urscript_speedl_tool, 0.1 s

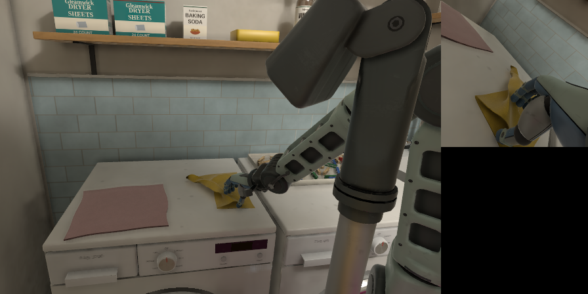R 54 420 772, -20 94 27, -57 -34 75, 47, tips 12 10 105, 18 69 105, 3 69 105, -11 70 102, -23 72 92. Camera 1294, 1 31 95, 100 -3 0

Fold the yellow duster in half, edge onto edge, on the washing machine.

speedl(in_tool([-0.001, 0.008, 0.001, 0.00, 0.00, 0.00]), a=5)
rq_move(117)
set_thumb([-0.002, 0.032, 0.000])
set_index([0.000, -0.029, 0.000])
set_middle([0.000, -0.025, 0.000])
set_ring([0.000, -0.029, 0.000])
set_little([-0.001, -0.016, 0.000])
